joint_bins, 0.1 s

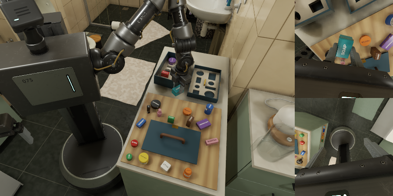R joints 131 19 -85 121 -84 43 -164, 371 -110 330, 0 0 -100, 0 -100 0, 110. L joints 14 139 -73 135 -25 9 28, 125 580 122, 0 -1 -100, 95 30 0, 36. Torso joints 644. Camera 741 224 868, -62 18 -77, 28 96 0

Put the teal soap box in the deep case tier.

128 128 128 128 128 128 128 255 133 129 117 119 130 135 103 0 128
